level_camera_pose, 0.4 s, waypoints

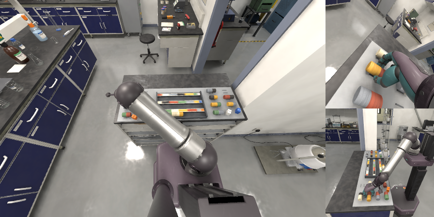R -289 761 548, 0 100 0, -3 0 100, 30, tips 15 25 124, 24 70 125, 6 70 125, -10 40 64, -21 39 57. Base. Camera 796, 0 86 51, 100 0 0
R428690387500600500497500600030t500500500i500500500m500500500r500500500l500500500 B500500500

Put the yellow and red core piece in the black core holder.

R429683387501600500497500600015t503529490i498484495m500484494r500500495l501501497
